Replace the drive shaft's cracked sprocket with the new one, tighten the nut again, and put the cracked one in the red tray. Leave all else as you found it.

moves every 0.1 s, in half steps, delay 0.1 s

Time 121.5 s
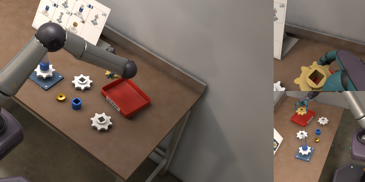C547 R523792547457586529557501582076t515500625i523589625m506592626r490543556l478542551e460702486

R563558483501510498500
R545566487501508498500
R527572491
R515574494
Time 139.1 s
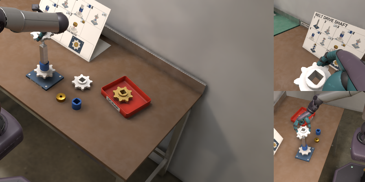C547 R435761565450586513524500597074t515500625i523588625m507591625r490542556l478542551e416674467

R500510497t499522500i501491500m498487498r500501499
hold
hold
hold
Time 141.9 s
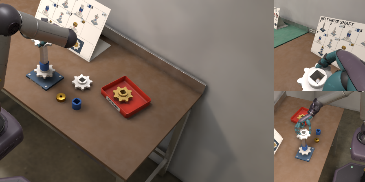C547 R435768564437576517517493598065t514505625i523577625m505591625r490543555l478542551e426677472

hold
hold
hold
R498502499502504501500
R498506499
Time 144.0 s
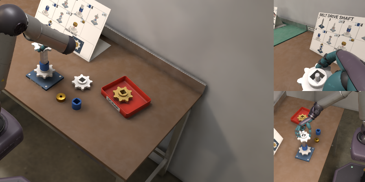C547 R435775564436575518519493598065t514505625i523577625m505591625r490543555l478542551e429679475

R498512499
R500514497
R500514497
R500512497
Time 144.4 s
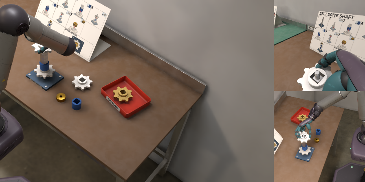C547 R435778564436575518519493598065t514505625i523577625m505591625r490543555l478542551e431680477

R500508497
hold
hold
hold
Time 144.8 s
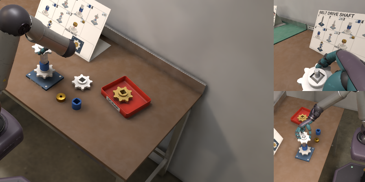C547 R435779564436575518519493598065t514505625i523577626m505591625r490543555l478542551e431680477

R500506497
R498516499
R498522499
R500524497
R500526497
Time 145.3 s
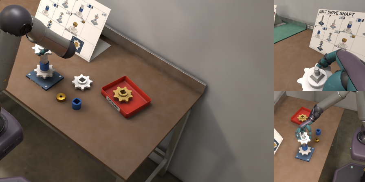C547 R435782564436575518519493598065t514505625i523577625m505591625r490543555l478542551e433681479

R500528497
R500528497
R500528497m502484498
R501526498e511514518
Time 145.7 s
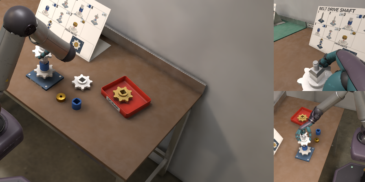C547 R435786564436575518519493598065t514505625i523577626m505591625r490543555l478542551e436683481

R501526498
R500524500
R498524499
R498524499
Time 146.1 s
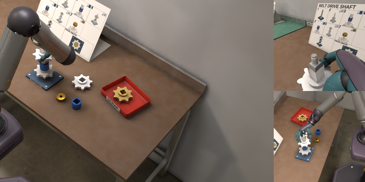C547 R435792564436575518519493598065t513505625i523577625m506591625r490543555l478542551e438686484

R497524498m501482498
R497520498
R498514499
R498510499
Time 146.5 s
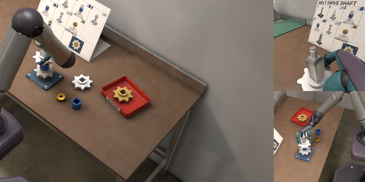C547 R435795564436575518519493598065t513504625i523577625m506591625r490543555l478542551e440687485

R500508497
R500506497
R500506497t502519499m500483498
R500506497
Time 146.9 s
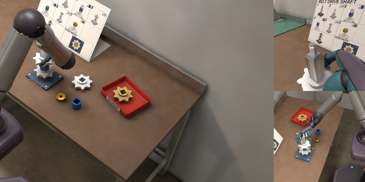C547 R435796564436575518519493598065t513504625i523577625m506591625r490543555l478542551e441688486

R500506497
R500504497
hold
R498504499
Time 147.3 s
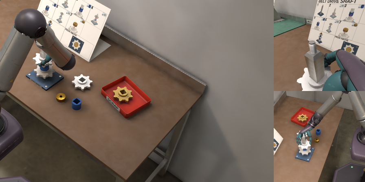C547 R435797564436575518519492598066t515504625i524577625m506591625r490543555l478542551e442689486

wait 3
Rt499514500m501487499
R500502497t500505500i500499500m500496500
Rt500499500i500501500m500501500
Rt500497500i500504500m500503500
Rt500495500i500506500m500505500
Rt500487499i500528499m500516500r500498504l500498504
Rt500488499i499527499m500513500r500499503l500499503
Rt500494500m501505500r500498507l501498506
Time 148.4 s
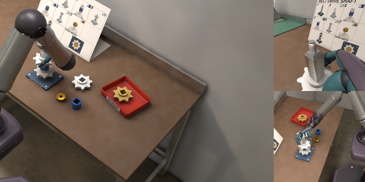C547 R435797564436575518519493598091t515494624i524595626m506603626r490542558l478541553e442689486

Ri500503499m501497499r500499504l500500503
Ri500497501l500500503
Rr500500502l500500502
Rr500500502
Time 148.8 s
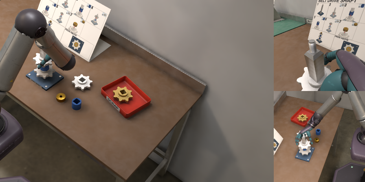C547 R435798564436575518519493598096t515491624i523603625m507602625r490541563l478540557e442689486

Rr500500502
Rr500500502l500500501
Rr500500502
R498494499
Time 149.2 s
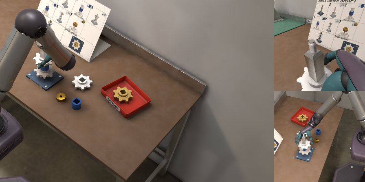C547 R435798564436575518519493598096t515491624i523603625m507602625r490540566l478540559e442689486

R498486499l501499501
R498476499
R500468497
R504462498t500501500i500499500
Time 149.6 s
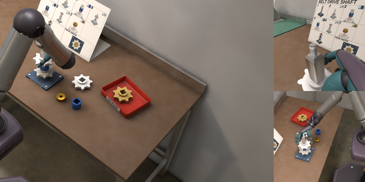C547 R435794564436575518519493598096t515491624i523603625m507602625r490540566l479539560e440687485

R511462498
R526464495t500504501m500498501
R548470489t500502501i500498500
R569476482t500504501i500499501
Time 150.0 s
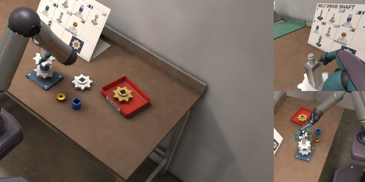C547 R439789564436575518519493598092t515494625i523601625m507601626r490540566l479539560e438685482

R585482477t500509501i500496501m500496500r500500499l500500499
R583488470498504496500t500503500i500496500r499500500l500501500
R573498457494508488500i500497499m500496499l500500501
R556506447490514480500t499499499i500499499m500496500l500500501
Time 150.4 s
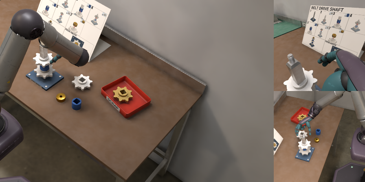C547 R453787558439577518522494597083t515498625i523596625m506596625r490540566l479539560e440685480

R546512437485518474500t500499500i500502500m500499500
R541514436485520471500t500506500i500497500m500497500r501500499l500500499
R542516434483520469500t500501500i500498500m500499500r501500500
R544518435483520469500t500507501i500495501m500496500r500500498l501500498
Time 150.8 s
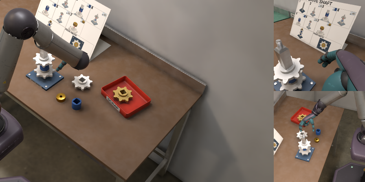C547 R461790548455588517532498595078t515501625i523594626m506594625r490540566l478539559e435681475

R543520437481522468500t500499500i501500500m500499500r500500501l501500500
R540522437481522468500t500505500i500497500m500496500r500500499l500500499
R538522436481522468500t500499499i500499499r500500501l500500501
R537522435481520468500t500500499i500497500m500496500
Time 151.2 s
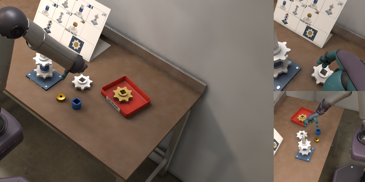C547 R469794537473596512544501590072t515504625i523592625m506590625r490540565l479539559e429678471

R534520435481520468500t500501499i500496500m500498500
R532520439483520469500t500504500i500497500m500497500
R531520443483520469500t500503500i500497500m500498500
R526524449486518472500t500505500m500497500
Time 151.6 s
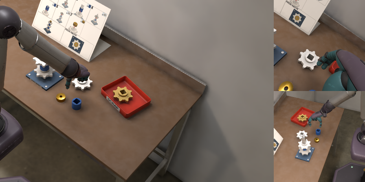C547 R475798527491600505554501584066t515507625i523588626m506587625r490540566l479539559e425676468

R521532459489514479500t500511500i500495500m500494499r500500497l500500498e504502505
R514540468491510486500t500502500i500499500m500499500r500500499l501500500e515508524
R507548480t500498500i500499500m500501500r500500501l500500501e520514543
R504550491e522518550
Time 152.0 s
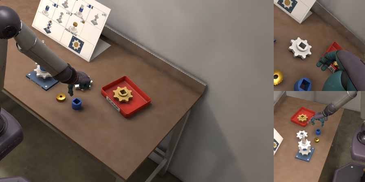C547 R478805522499600500559500581061t515510625i523586626m506585625r490540566l479539559e427677471

R504546495t500497500r500500501
R504538498
R501532498
R500526500
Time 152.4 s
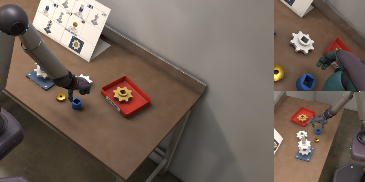C547 R478811522500600500559500581063t515508625i523586626m506586625r490540566l478539560e430681478

R498520499
R498514499
hold
hold
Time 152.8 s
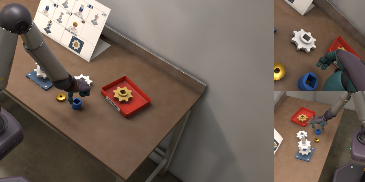C547 R478814522500600500559500581063t515508625i523586626m506586625r490540566l478539560e431682482

R498500499
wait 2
R500506500t500501500
R500514500t500505500i500498500m500497500r500500499l501500499
R499522502t500501500m500498500r500500499l501500500
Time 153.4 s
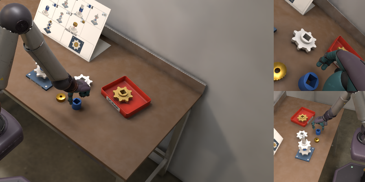C547 R478815523500600500559500581061t515509625i523585626m506585625r490540566l479539560e432683483

R499524502t500505500i500498500m500497500l500500499
R499524502t500499500i500501500m500500501r500500501l500500501
R499522502t500500499i501500500m500499500l500500501
R498522499t500499500i500498500l501500500
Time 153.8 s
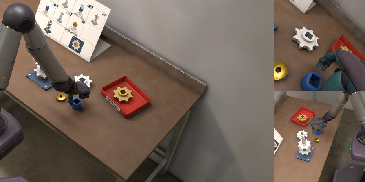C547 R478818523500600500559500581057t515512625i523584626m506583626r490540566l479539560e433686488

R500520497i500498500
R500514497
hold
hold
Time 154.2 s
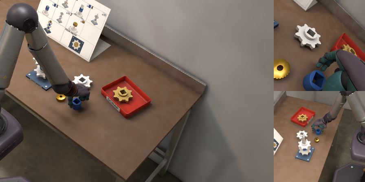C547 R478821523500600500559500581057t515511625i524583626m506582625r490540566l479539560e434688491

Rt500504500i500495500m500495500
hold
Rt500504500i500495500m500495500
Rt500504500i500495500m500495500
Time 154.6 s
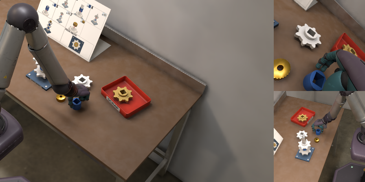C547 R478822523500600500559500581049t515514625i524578626m506578625r490540566l479539560e434688491

Rt500504500i500494500m500495500
Rt500504500i500494500m500495500
Rt500504500i500494500m500495500
Rt499500500i500499500m500495500
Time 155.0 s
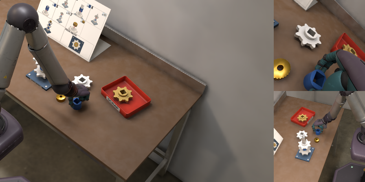C547 R478822523500600500559500581041t515517625i524572626m506573625r490540566l479539560e434688491

Rt500508499i500496499m500497499r500500499l500500499
Rt501517497i499493498m500495498r500500497l500500498
Rt502524494i499490497m500492496l500500497
Rr500500497
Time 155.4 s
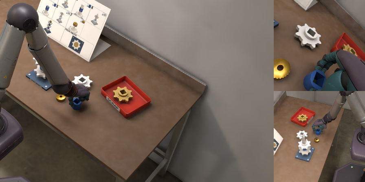C547 R478822523500600500559500581037t515520624i524571625m506572625r490540564l479539557e434688491

Rt502523495i499488498m500489497r500500497l501500497
Rt502522495r500500497
Ri498487497m499488497r500500497l501501498
Rr500500497l500500498
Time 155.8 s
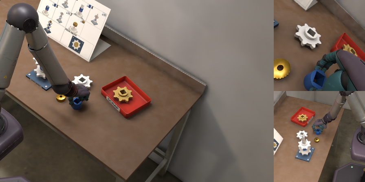C547 R478822523500600500559500581037t515520624i524570626m506572625r490540560l479540554e434688491

hold
R500496497r500501497l500500498
R500488497
R500476497
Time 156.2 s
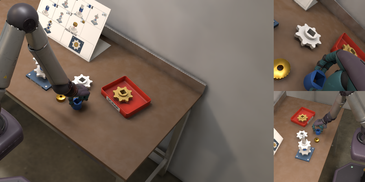C547 R478821523500600500559500581037t515519624i524570625m506571625r491541557l479540552e434687491

R500466500r499501499l500501499
R500458500e485472454
R502450501e485468444
R499442502r500502499l500501499e480466434
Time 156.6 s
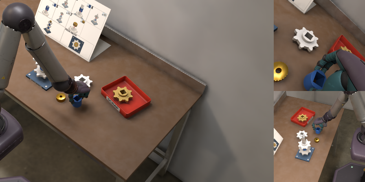C547 R478815523500600500559500581037t515519624i524570625m506571625r490541557l479541552e432683484

R495432506e473464427
R488430513e468466423
R481430518
R477434520
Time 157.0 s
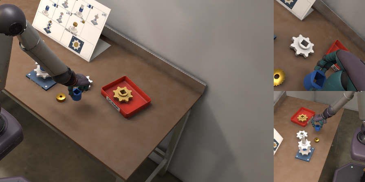C547 R477804525500600500559500581037t515519624i524570625m506571625r490543556l478542551e427678472

R479444517
R485452516
R486460515
R485462516
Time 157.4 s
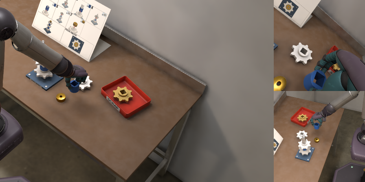C547 R473795529500600500559500581037t515519624i524570625m506571625r490543556l478542551e421675465

R479456517
R475444519
R470432523
R466424525
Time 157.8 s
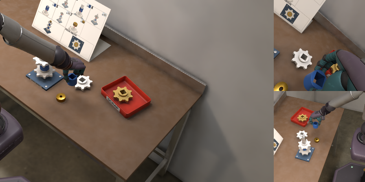C547 R470787532500600500558500581037t515519624i524570625m506571625r490543556l478542551e411673465

R465422526
R464422528
R464424531
R464424531
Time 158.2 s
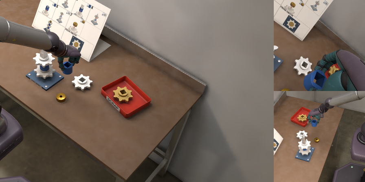C547 R463773538500600500558500581037t515519624i524570625m506571625r490543556l478542551e404672457

R465424529
R468424529
R466430532
R460444540
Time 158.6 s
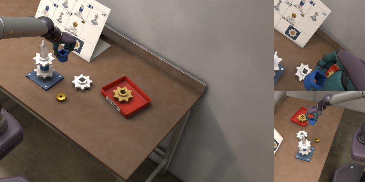C547 R458762543500600500559500581037t515519624i524570625m506571625r490543556l478542551e403672450

R449464547
R440480552
R435490556
R435494556
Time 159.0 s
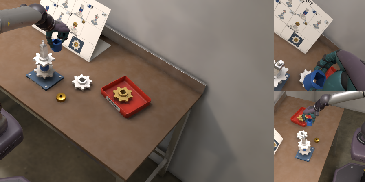C547 R448757552500600500559500581037t515519624i524570625m506571625r490543556l478542551e403672452

R439496554500502500500
R442498549
R451500541
R460502533
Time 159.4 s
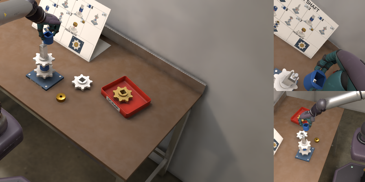C547 R439757561500600499560500580037t515519624i524570625m506571625r490543556l478542551e403672457

R471502525
R477502520
R483504512
R490504507
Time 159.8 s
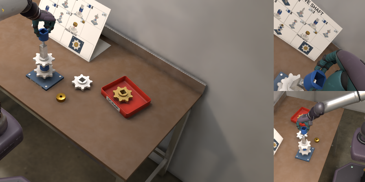C547 R435758564500600500559500580037t515519624i524570625m506571625r490543556l478542551e402672460

R494506501
R497510498
R500512497
hold
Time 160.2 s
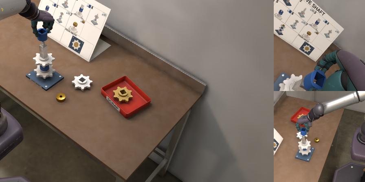C547 R434759565500600500559500580037t515519624i524570625m506571625r490543556l478542551e402672461

R501504498
hold
hold
R501500496
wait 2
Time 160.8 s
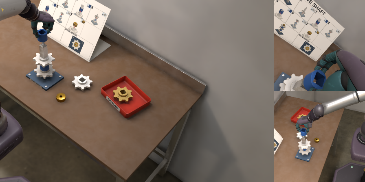C547 R434760565500600500559500580037t515519624i524570625m506571625r490543556l478542551e402672462

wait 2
R501504498
R501512498
R501518498
R501518498
R501518498503498500500
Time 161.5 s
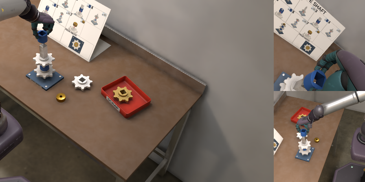C547 R434762565500600500559500580037t515519624i524570625m506571625r490543556l478542551e402673463

R502516497
R502516497
R504514495
R502512497
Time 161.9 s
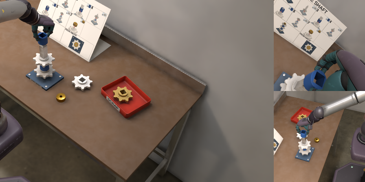C547 R434766565500600501559499581037t515519624i524570625m506571625r490543556l478542551e402673464

R502510497
R500510497
R500508497
R500508497
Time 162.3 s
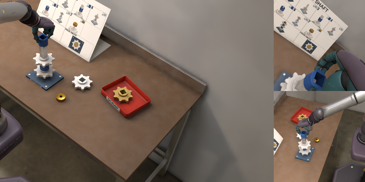C547 R434768565500600501559499581037t515519624i524570625m506571625r490543556l478542551e401673465

R500506497
R501508498
R501508498
R501508498
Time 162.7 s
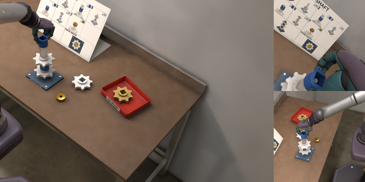C547 R434769565500600501559499581037t515519624i524570625m506571625r490543556l478542551e401673466

R502508497
R501508496
R501508496
R500508497
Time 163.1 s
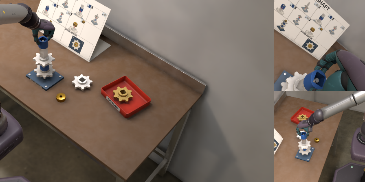C547 R434771565500600501559499581037t515519624i524570625m506571625r490543556l478542551e401673467

R501510498
R500514497
R500516497
R500514497
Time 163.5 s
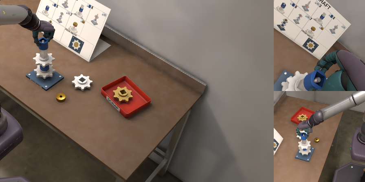C547 R434773565500600501559499581037t515519624i524570625m506571625r490543556l478542551e401674469

R500512497
R500508497
hold
hold
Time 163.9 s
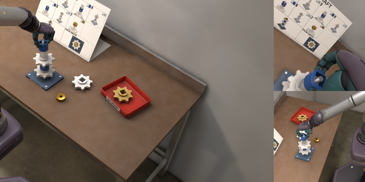C547 R434775565500600501559499581037t515519624i524570625m506571625r490543556l478542551e401674470

hold
R502506497
R502512497
R502518497
